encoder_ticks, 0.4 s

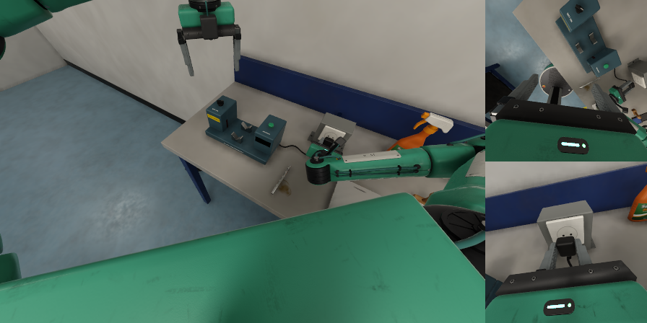R joints 62 71 -105 132 -12 -105 119, 476 -451 98, 68 -67 -28, -70 -72 1, 36. L joints 114 11 -91 80 113 -97 71, 577 -37 392, 0 0 -100, 0 -100 0, 110. Torso joints 690. Camera 125 -17 608, 54 -12 -83, -21 -98 0
2751,2850,853,3546,1914,852,3407,36,3343,2168,1009,2959,3329,945,2853,110,690

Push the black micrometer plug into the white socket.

2752,2848,854,3543,1916,852,3404,27,3343,2168,1009,2959,3329,945,2853,110,690
